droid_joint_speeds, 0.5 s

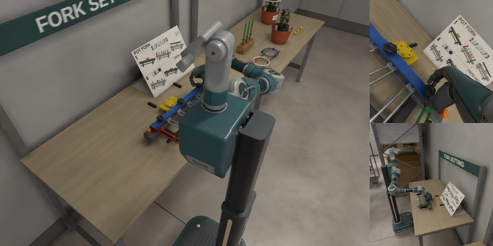R joints 144 115 -143 92 87 -55 -29, 401 -542 110, 0 0 -100, 98 18 0, 34, tips 15 22 125, 24 71 125, 6 71 125, -10 40 63, -22 39 56. Torso joints 779. Base. Camera -217 601 1074, 38 -61 -70, -85 -53 0

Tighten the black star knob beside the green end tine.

[-0.15, -0.18, -0.04, -0.05, 0.16, 0.19, 0.02, 0.52, 0.001, -0.015, 0.000, 0.000, 0.019, 0.000, 0.000, 0.018, 0.000, 0.000, -0.001, 0.002, 0.000, 0.000, 0.000, -0.001, 0.000, 0.000, 0.000]
